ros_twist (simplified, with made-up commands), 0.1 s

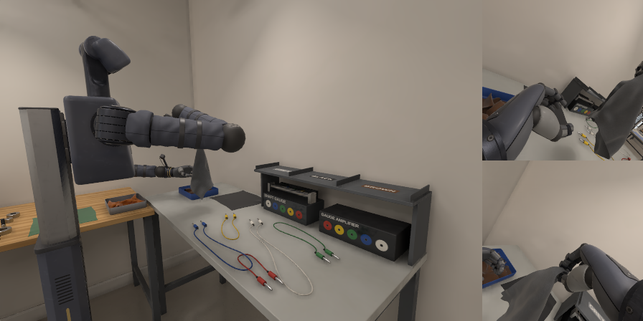R 482 63 373, 43 25 -87, 75 44 50, 0, tips 15 45 122, 21 56 125, 5 55 125, -12 51 122, -28 53 109. L 480 230 171, 9 -98 -16, -98 -6 -19, 40, tips 15 -19 125, 21 -74 126, 4 -75 125, -12 -75 122, -28 -77 109. Base. Camera -33 -955 432, 58 80 -15, 81 -59 -2

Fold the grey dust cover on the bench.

right_twist: {linear: {x: 0.000, y: 0.000, z: 0.000}, angular: {x: 0.00, y: 0.00, z: 0.00}}
right_gripper: {position: 0.000}
right_thumb: {thumb_x: 0.000, thumb_y: 0.000, thumb_z: 0.000}
right_index: {index_x: 0.000, index_y: 0.000, index_z: 0.000}
right_middle: {middle_x: 0.000, middle_y: 0.000, middle_z: 0.000}
right_ring: {ring_x: 0.000, ring_y: 0.000, ring_z: 0.000}
right_little: {little_x: 0.000, little_y: 0.000, little_z: 0.000}
left_twist: {linear: {x: -0.006, y: -0.035, z: 0.001}, angular: {x: -0.35, y: 0.22, z: 0.14}}
left_gripper: {position: 0.040}
left_thumb: {thumb_x: 0.000, thumb_y: 0.000, thumb_z: 0.000}
left_index: {index_x: 0.000, index_y: 0.000, index_z: 0.000}
left_middle: {middle_x: 0.000, middle_y: 0.000, middle_z: 0.000}
left_ring: {ring_x: 0.000, ring_y: 0.000, ring_z: 0.000}
left_little: {little_x: 0.000, little_y: 0.000, little_z: 0.000}
cmd_vel: {linear: {x: 0.000, y: 0.000}, angular: {z: 0.00}}
